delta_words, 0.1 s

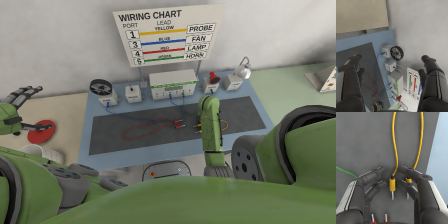R 224 756 305, 15 99 3, 25 -1 -97, 25, tips 19 -21 147, 18 20 147, -18 20 147, -18 -20 146. L -488 426 232, 1 71 71, 4 -71 71, 126, tips 18 74 147, 18 -74 147, -18 -74 147, -18 74 147. Base. Head -9 63. Camera 775, 0 89 45, 100 0 0

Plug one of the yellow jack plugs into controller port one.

R right 0 close 6t500504500i500496500m500495500r500505501 L right 0 B500500500
